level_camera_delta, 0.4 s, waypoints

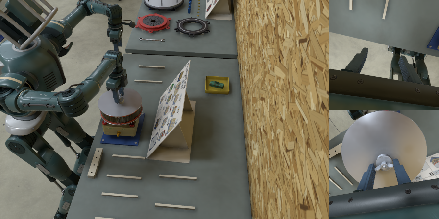R -217 992 1145, 0 100 0, 34 0 94, 40. L -254 968 1501, 0 100 0, -10 0 -100, 70. Base. Camera 2019, -1 68 73, 100 1 0

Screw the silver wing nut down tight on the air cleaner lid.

R501500501500516500490 L500500500 B500500500
